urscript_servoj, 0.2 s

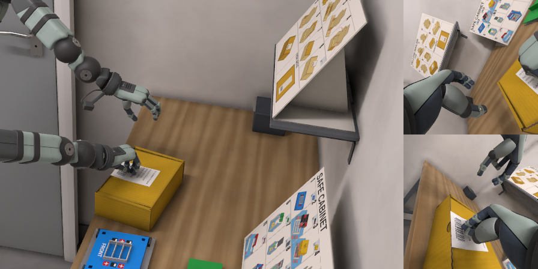R joints 109 1 49 75 2 3 -50, 606 143 865, 20 34 -92, 60 70 39, 0, tips 10 38 101, 19 40 105, 3 43 106, -11 42 103. L joints 149 13 15 105 24 15 -18, 626 238 979, 36 24 -90, -93 7 -36, 50, tips 12 -8 104, 20 -70 105, 5 -71 105, -9 -34 55. Torso joints 614. Base. Camera 894 -1083 1812, -7 84 -54, 98 15 10
servoj([1.9044, 0.0245, 0.8583, 1.3032, 0.0269, 0.0532, -0.8781]) # right
rq_move(255) # right
set_thumb([0.010, 0.038, 0.101]) # right
set_index([0.019, 0.040, 0.105]) # right
set_middle([0.003, 0.043, 0.106]) # right
set_ring([-0.011, 0.042, 0.103]) # right
servoj([2.6042, 0.2236, 0.2687, 1.8247, 0.4238, 0.2678, -0.3223]) # left
rq_move(98) # left
set_thumb([0.012, -0.008, 0.104]) # left
set_index([0.020, -0.070, 0.105]) # left
set_middle([0.005, -0.071, 0.105]) # left
set_ring([-0.009, -0.034, 0.055]) # left
set_torso([0.614])
set_base([0.000, 0.000, 0.0000])

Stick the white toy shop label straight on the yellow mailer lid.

servoj([1.8852, 0.0134, 0.8515, 1.2495, 0.0216, 0.0162, -0.8816]) # right
set_thumb([0.011, 0.038, 0.102]) # right
set_index([0.019, 0.041, 0.105]) # right
set_middle([0.003, 0.041, 0.106]) # right
set_ring([-0.011, 0.043, 0.103]) # right
servoj([2.6016, 0.2227, 0.2685, 1.8211, 0.4231, 0.2664, -0.3232]) # left
rq_move(97) # left
